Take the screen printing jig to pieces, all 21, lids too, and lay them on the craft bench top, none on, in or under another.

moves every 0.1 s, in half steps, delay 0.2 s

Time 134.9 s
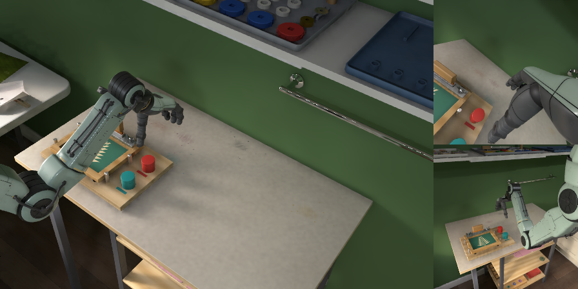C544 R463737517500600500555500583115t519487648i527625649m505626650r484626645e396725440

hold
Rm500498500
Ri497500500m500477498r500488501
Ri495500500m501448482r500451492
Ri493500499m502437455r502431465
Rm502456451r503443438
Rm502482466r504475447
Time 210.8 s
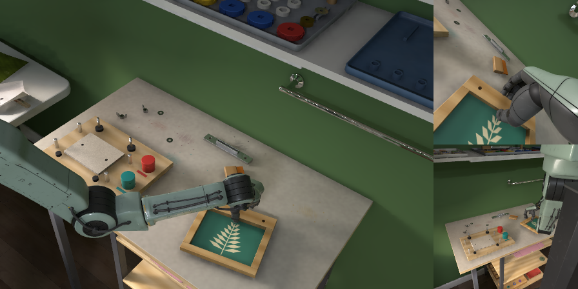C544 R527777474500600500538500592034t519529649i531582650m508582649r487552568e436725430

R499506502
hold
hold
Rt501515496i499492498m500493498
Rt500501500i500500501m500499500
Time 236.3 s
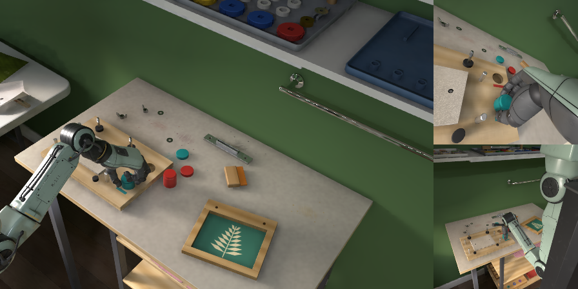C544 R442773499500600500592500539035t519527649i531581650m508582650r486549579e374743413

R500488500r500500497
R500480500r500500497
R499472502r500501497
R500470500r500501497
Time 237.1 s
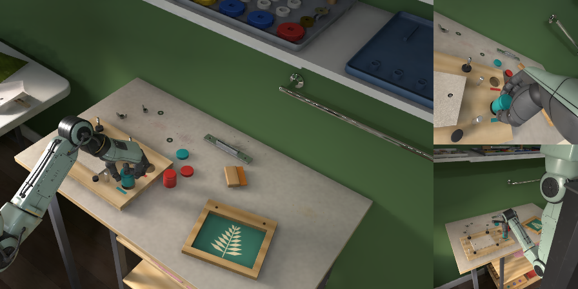C544 R442766499500600500592500539034t519528649i531581650m508582650r486550570e375743415

hold
R502496501t502517496i499491498m500494498r500501499
R515482499t502514497i499492498m500495499
R534468498t502512497i499493498m500496499
R566466498t502510498
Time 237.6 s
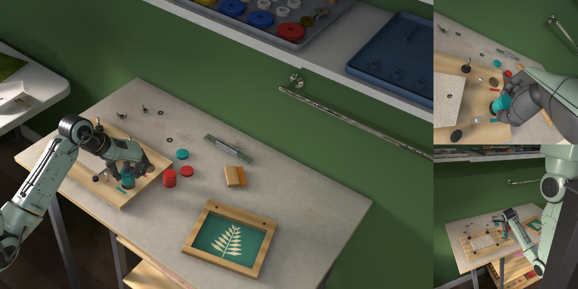C544 R443766499500600500592500539034t519528649i531581650m508581649r486551567e376743415

R591470497i499494499m500496499
R600480496t501509499m500497499
R602492495t501508499
R600508494
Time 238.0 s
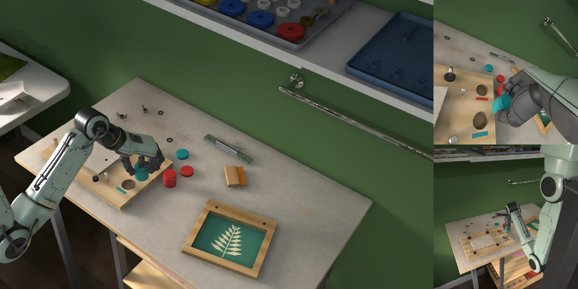C544 R456759498500600500592500539035t520528649i531581650m508581650r486552567e382743424

R594526494
R575548496i499495498m500498499r500500501
R551564499
R527560500
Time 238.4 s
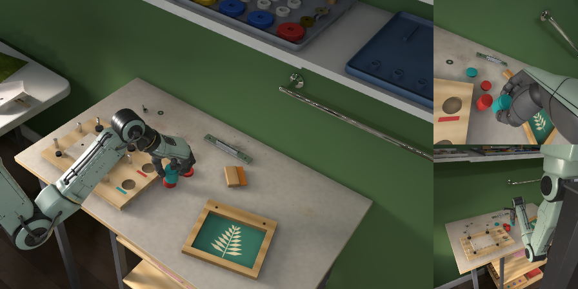C544 R478761497499600500592501539035t520527649i531581650m508581650r486552567e393741432

R508544501t500508498i499495499
R500528500
R498516499
R498508499t501507499
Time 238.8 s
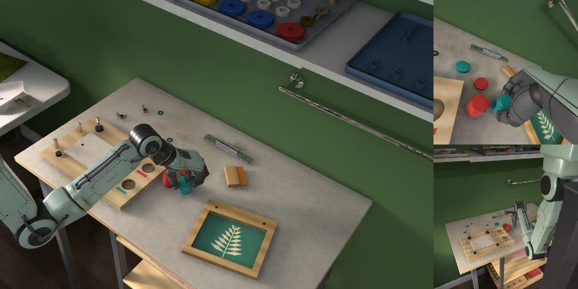C544 R486773497499600500592501539035t520527649i531581650m508582650r486552568e395741432

hold
hold
hold
R499500502t500504500i500497500m500499500
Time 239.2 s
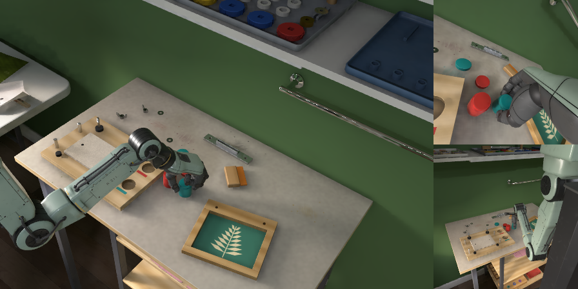C544 R486775497500600500592500539035t519527649i531581650m508582650r486552568e394741431

R499498502t500500499i500500501m500500501
Rt500499500i500501500m500501500
hold
R497498501t500499500i500501499m500501499
R497494501t500499500i500502500m500502500
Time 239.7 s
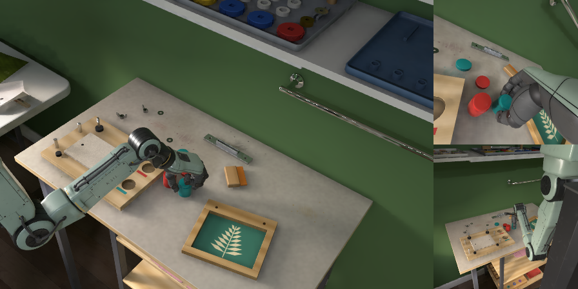C544 R486775497500600500592500539038t519526649i531582651m508583650r486552568e394741431

R500478500t500496500i500505500m500505500
R498462499t500493500i500509500m500509500r500498505
R483458501t500495500r500499506
R463462503r500499506
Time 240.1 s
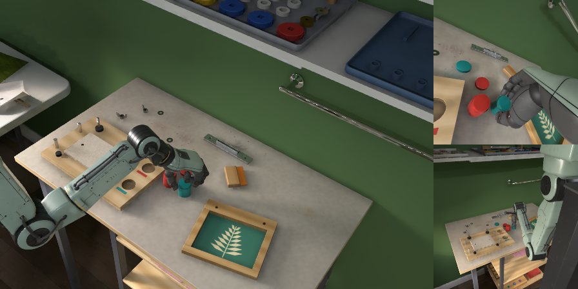C544 R486771497500600500592500539045t519523649i531586650m508587650r486551568e394741432

R437468505501500498500r500499506
R416476507501500496500r500498505
R405480508
R403482509501500498500r500500502
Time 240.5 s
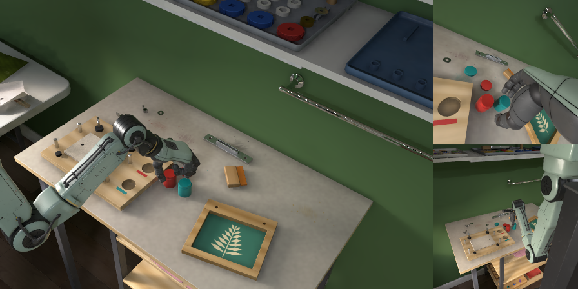C544 R475763498502600501592498539054t519519649i531592650m508593650r487549577e391742430

R403486509r500500501
R403486509500498500500
R403488509501498498500
R403492507
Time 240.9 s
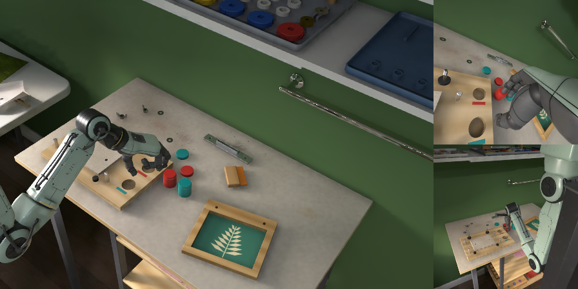C544 R454759500504600501592496539055t519519649i531592650m508593650r486548580e381743423

R403498507502500501500
R412504508502500501500
R435516507
R461528502
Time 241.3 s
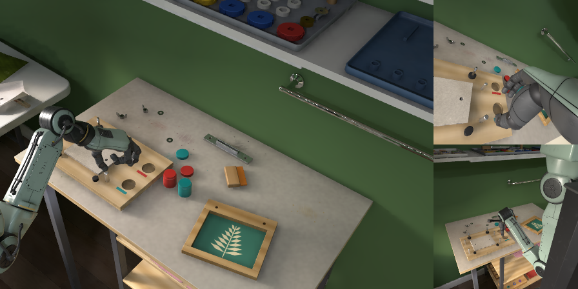C544 R433758502507600502592493539055t519519649i531592650m508593650r486548580e376743414

R485526501499498502500
R497516501
R500508500500500500500
hold
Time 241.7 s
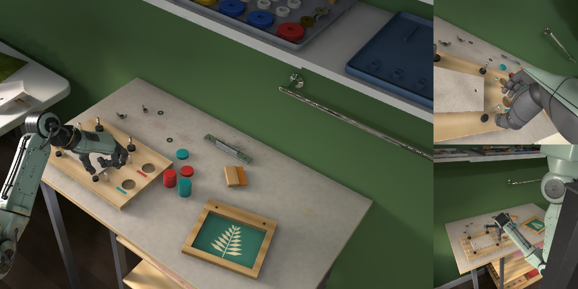C544 R425762502507600502592493540055t519519649i531592650m508593650r486548580e376742409

hold
hold
R501512498t500504500i500496500m500497500
R503522499t500507500i500493500m500493500
R501526498t500510500i500490500m500491500
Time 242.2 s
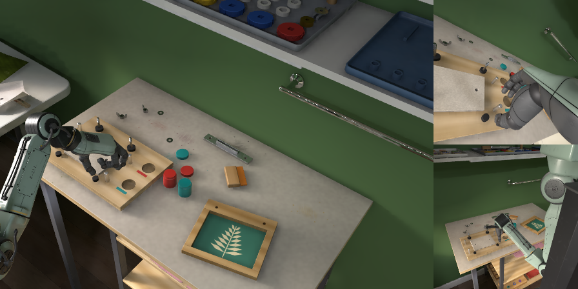C544 R425763502507600502592493540055t519519649i531592650m508593650r486548580e375742408

R500526500t500511500i500490500m500490500
R500522500t500510500i500494500m500494500
R500514500t500503500i500495500m500495500
R500508500t500503500m500496500
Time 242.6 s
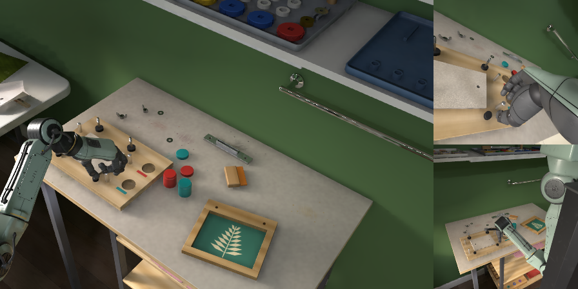C544 R426769502507600502592493540034t519529649i531582650m508583650r486548580e375742406

R500502500t501505499i499496499m500497499r500500499
Rt500501500i500499500m500499500r500500501
Rt500501500i500499500r500500501
Rt500499500
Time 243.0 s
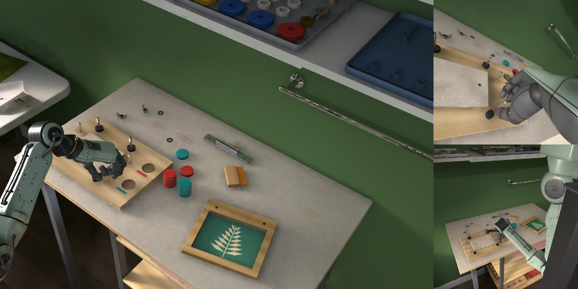C544 R426771502507600502592493540023t519535649i531577650m508577649r486548579e375742405

Rt500503500i500496500m500496500
R500502500t500504500i500495500r500500499
Rt500504500i500495500m500495500
Rt500504500i500495500m500496500
Rt500504500i500495500m500496500
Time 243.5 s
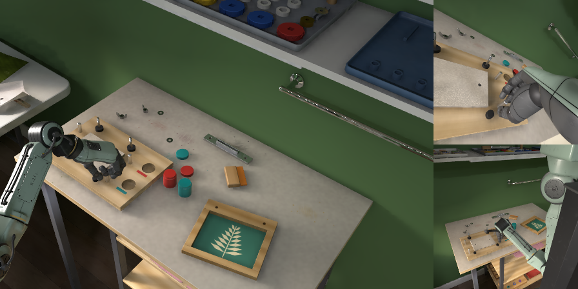C544 R426771502507600502592493540016t520538649i531573650m508574650r486548580e375742405

Rt500504500i500495500m500495500
Rt500504500i500494500m500495500
Rt500504500i500495500m500495500
Rt500501500i499499500m501500500
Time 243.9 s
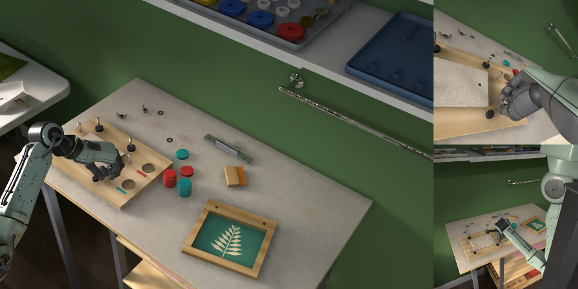C544 R426771502507600502592493540005t520543649i531566650m508568650r486548579e375742405

R500498500t500505498i499498498m500499498r500500499
R500492500t501509497i499496498m500497498r500500497
R500482500t501511496i499495497m499495497r500500496
R500474500i499495498
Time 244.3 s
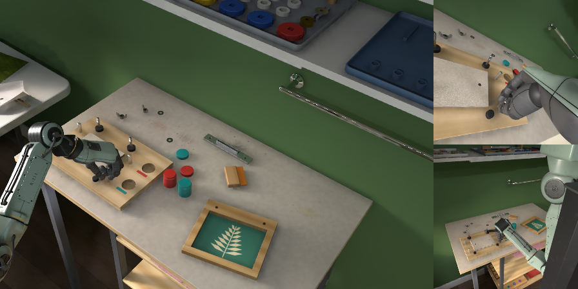C544 R426771502507600502592493540003t520544649i531564650m508567650r486548579e375742405

R500472500m500494498r500500497
R502480501r500500497
Rr500500497
R500500500r500501497
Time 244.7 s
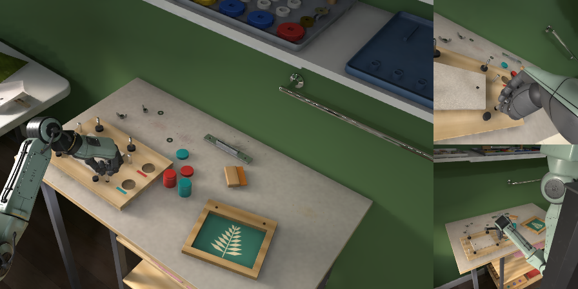C544 R426766502507600503592493540000t520546648i531563649m508567649r487548575e375742407

hold
R500498500t500508498m499495498r500501497
R505482506t500507498r500501497
R510464514500496500500i499497499
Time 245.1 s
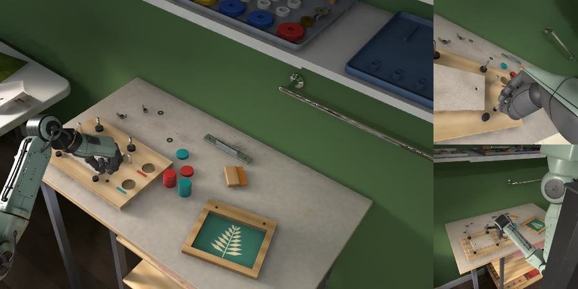C544 R426765502507600502592493540000t520546648i531563649m508567650r486549571e375742407

R527456534500488500500t500507498m500496498r500502498
R544458552500482500500m500497498
R557472564500478500500t500506498
R562488568500476500500
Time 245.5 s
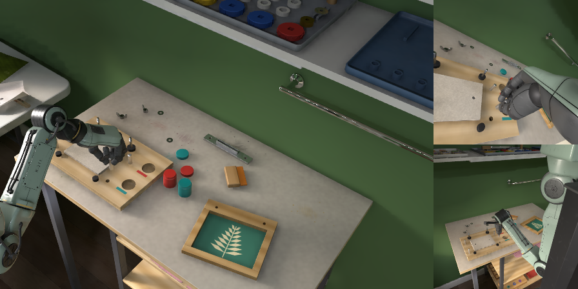C544 R430757507507600503589493545000t520546648i531563649m507566650r486551567e377743414

R566498569500476500500
R567506567502476501500
R564512569503476499500
R562520568503476499500
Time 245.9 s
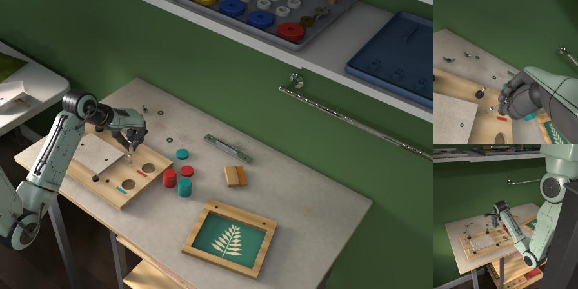C544 R444755522505600503579494561000t520546648i531563649m507567649r486552567e384742431

R560530567503476499500
R558540560503478499500
R546548546503484499500
R534552532503488499500
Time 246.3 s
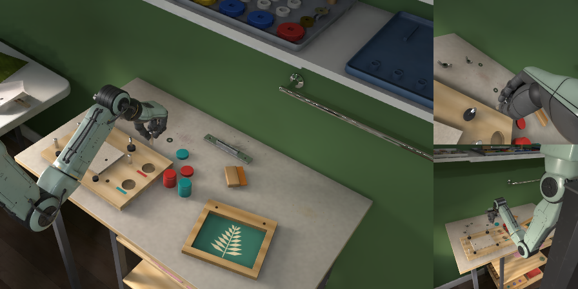C544 R458760537504600504566494574000t520546648i531563649m507567649r486552567e394739443

R517544518503492499500
R506532506
R500524500
R498516499
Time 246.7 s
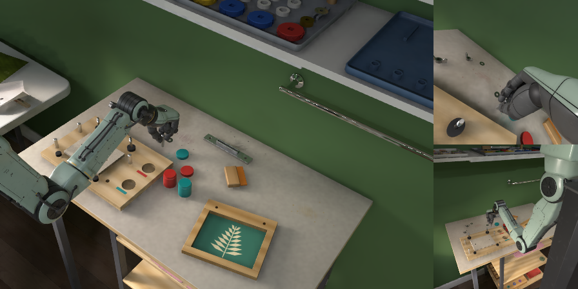C544 R465770544504600505560494580000t520546648i531563649m507567649r486552567e399737447

hold
hold
hold
Rt500503499i499498499m500499499
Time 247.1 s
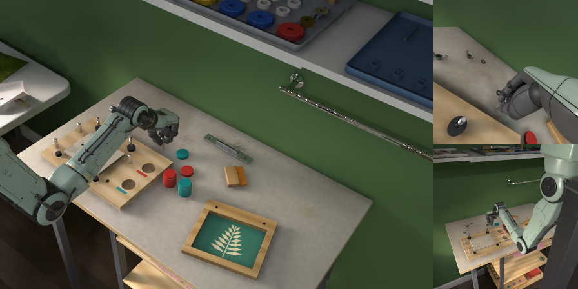C544 R465773544504600505560493580000t520546648i531563649m507567649r486552567e398737446

Rt500499500i500499500m500499500
Ri500501500m500501500
Ri500501500
R500498500t500499500i500502500m500501500
R499494502i500502500m500501500
